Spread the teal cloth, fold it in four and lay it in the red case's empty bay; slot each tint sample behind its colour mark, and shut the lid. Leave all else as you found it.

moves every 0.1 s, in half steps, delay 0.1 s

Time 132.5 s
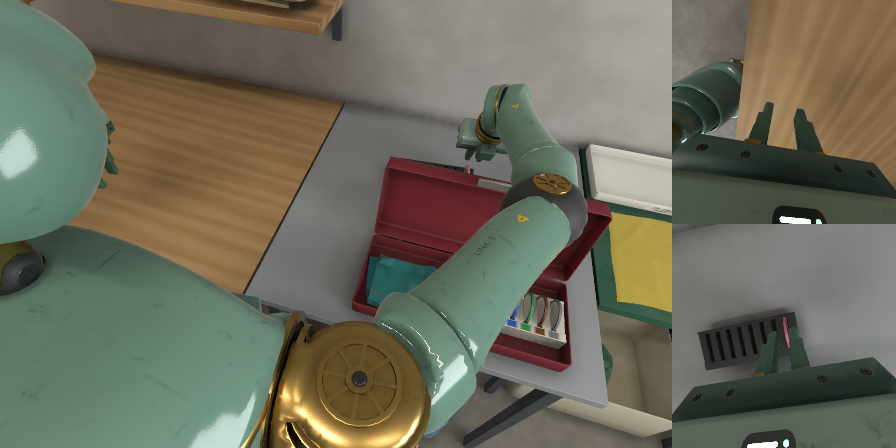C552 R584650419509590543598500481015e566588325 L392637386500600500524500597030e333593345

R501518498
R501536498
R501546498
R501546498
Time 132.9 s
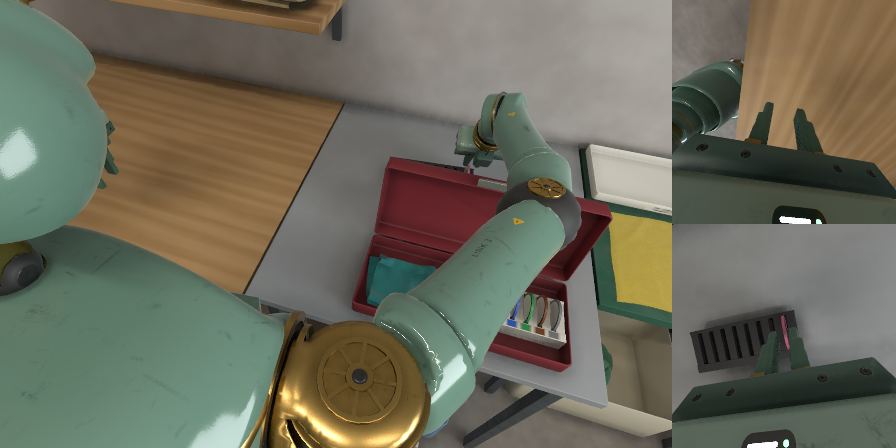C552 R584656419509590543598500481015e566591325 L392637386500600500524500597030e333593345

R498538499
R500526500
R501512498
R501504498
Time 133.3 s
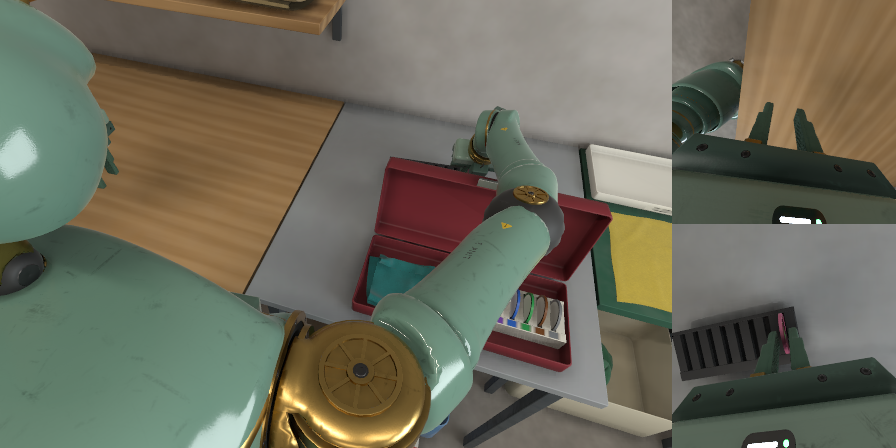C552 R584664418509590543598500481015e564595327 L392637386500600500524500597030e333593345

hold
hold
R500498500500502500485
hold
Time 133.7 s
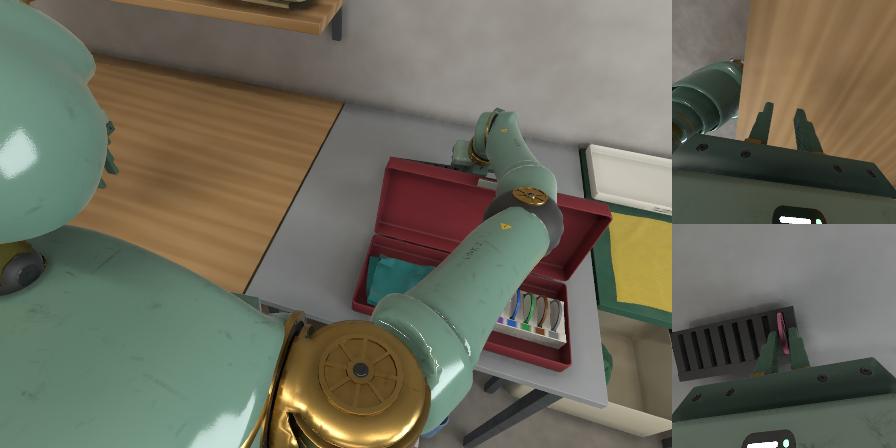C552 R585664418509590543598500481014e564596326 L392637386500600500524500597030e333593345

hold
hold
R499494497
R499474497
R501450498
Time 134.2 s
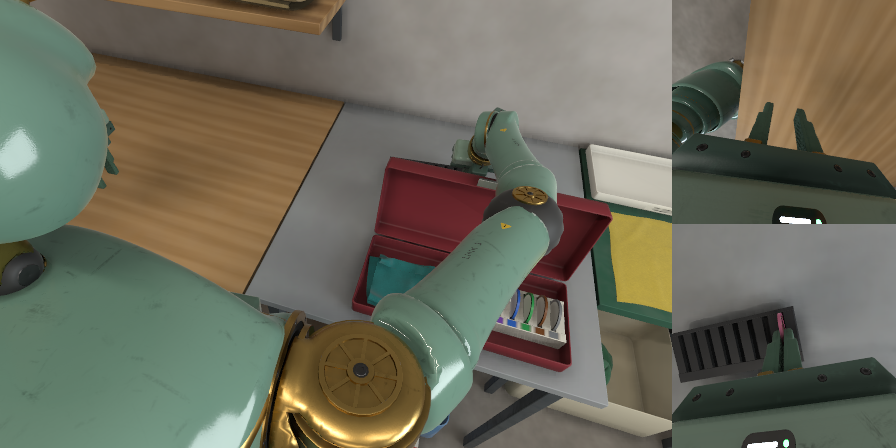C552 R584663418509590543598500480003e564595326 L392637386500600500524500597030e333593345

R501428498
R499414491
R499406466497500501500
R498402438495500503500e548432438
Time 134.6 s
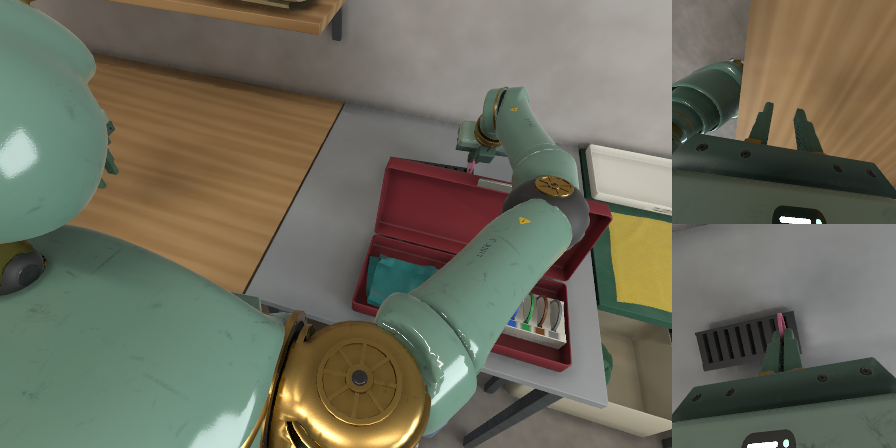C552 R585649418510590543598499480003e568587324 L392637386500600500524500597030e333593345

R497402415492502504500e551436424
R494406399491504503500e547446410
R493410394491502503500
R494408392489502502500
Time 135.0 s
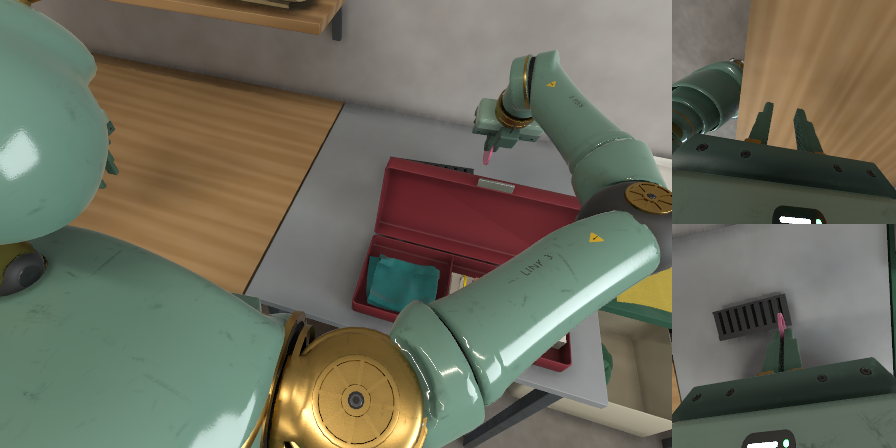C552 R584628401509591540598500478003e579574307 L392637386500600500524500597030e333593345

R495416391488504504500
R492426387488502504500
R486456379483500507500
R482492373478500508500
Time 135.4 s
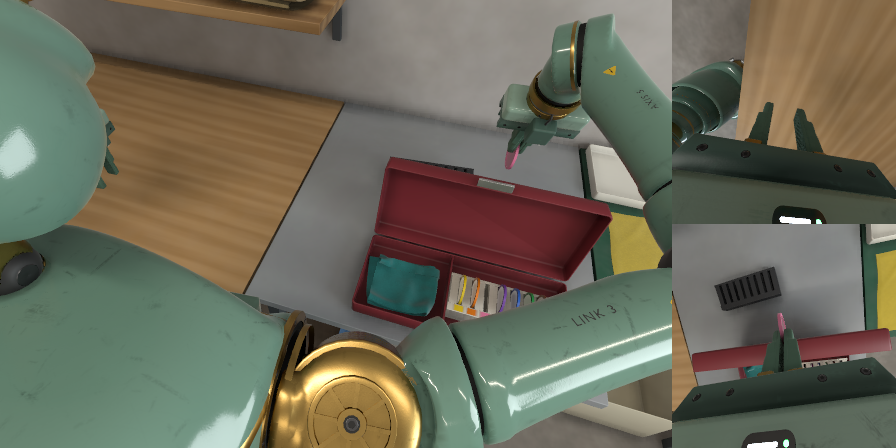C552 R582609378508594534597500476003e585569288 L392637386500600500524500597030e333593345

R482538384481502506500
R485576400488504504500
R488600411491504501500
R491608421494506500500
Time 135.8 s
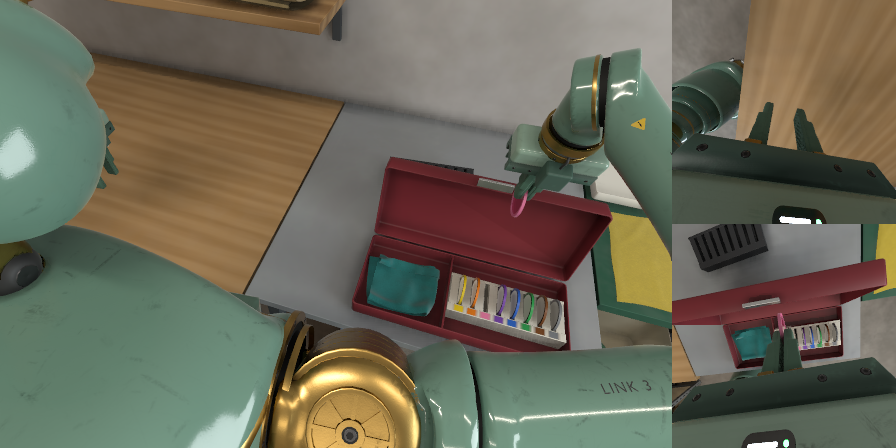C552 R579616353505597523597501475003e588577270 L392637386500600500524500597030e333593345

R491608425496506501500
R491594434496504501500e488544437
R493570451e489532458
R495542471497502501500e493520472
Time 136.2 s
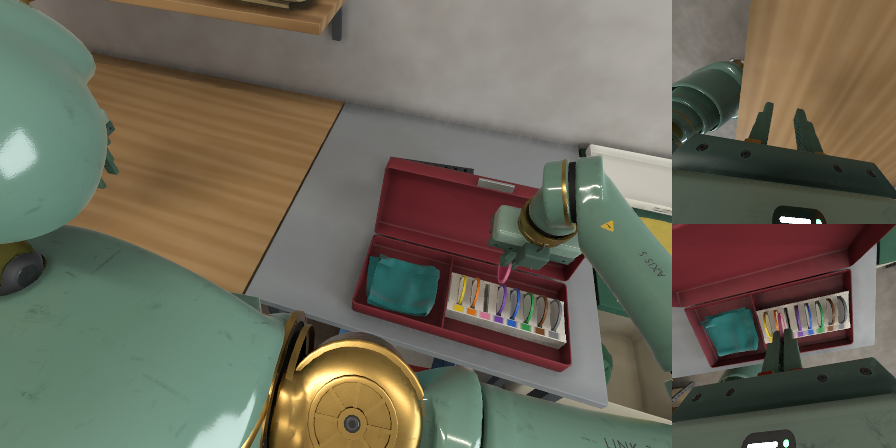C552 R577639337506598519596500471003e586588255 L392637386500600500524500597030e333593345

R497522484
R498508493
hold
hold
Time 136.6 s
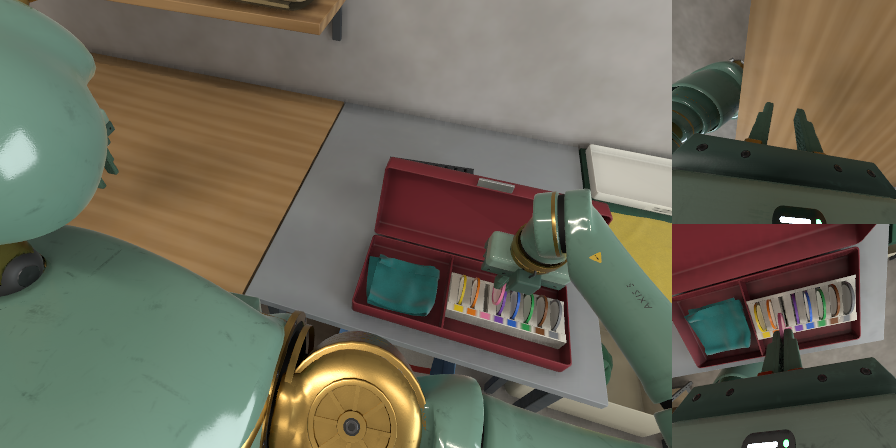C552 R576645332505598518595500470003e585591251 L392637386500600500524500597030e333593345

R501498498
hold
hold
hold
R504518512
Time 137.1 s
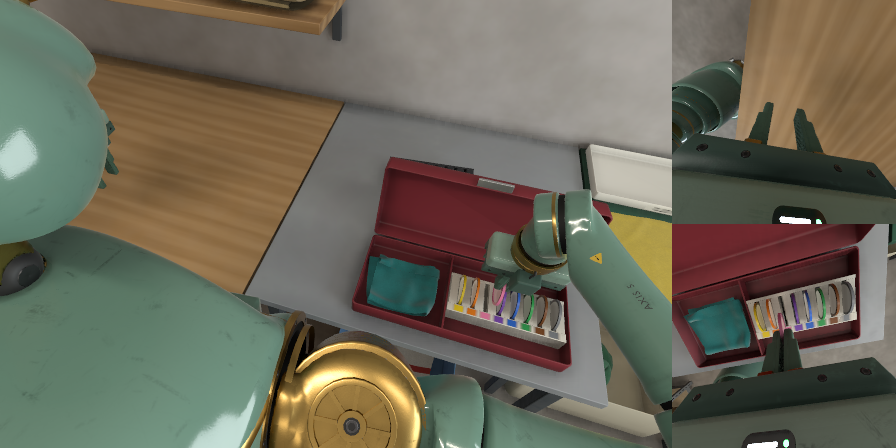C552 R576645332505598518595500470003e585591251 L392637386500600500524500597030e333593345

R509538524
R507544523
R503542516503500499500
R502542507
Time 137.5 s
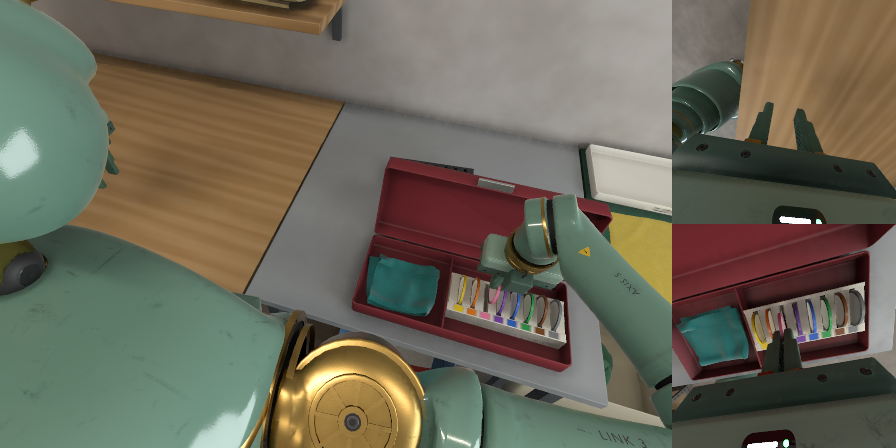C552 R577653337505598518595500470003e586589256 L392637386500600500524500597030e333593345

R501540503
R500536500
R500530500
R500516500
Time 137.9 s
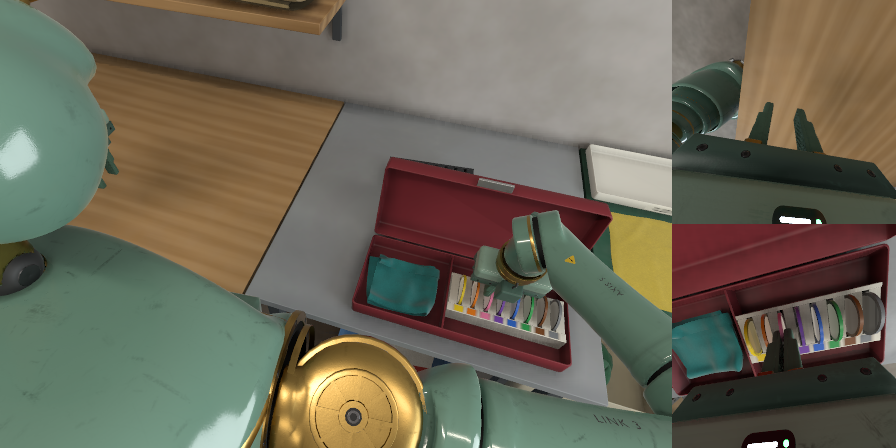C552 R578661337506598518595500470003e587588258 L392637386500600500524500597030e333593345

hold
hold
hold
R500498500500500500514
R500498500500500500512
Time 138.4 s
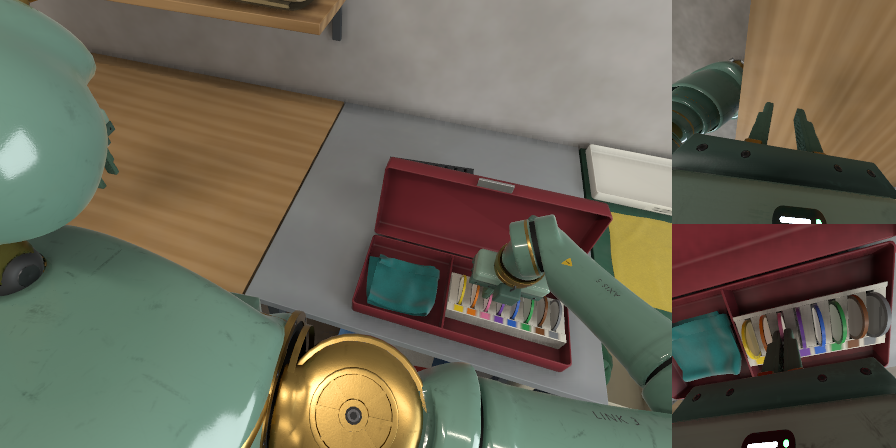C552 R578663337506598519595500470003e587588259 L392637386500600500524500597030e333593345

hold
hold
R499496497
R499474497
